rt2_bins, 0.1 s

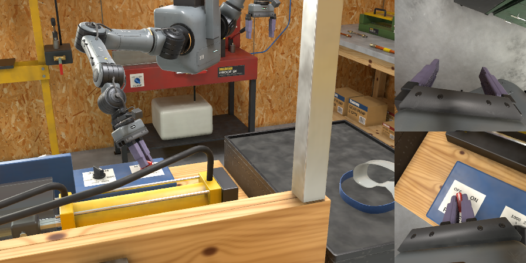R 272 -780 968, 57 -7 -82, -13 -99 0, 12. L 320 6 1210, 0 -5 -100, -64 -76 4, 94. Base. Camera 1021 -1823 1581, -45 81 -38, 88 47 -2

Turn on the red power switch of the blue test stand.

0 128 128 128 128 128 114 255 128 128 128 128 128 128 0 128 128 128
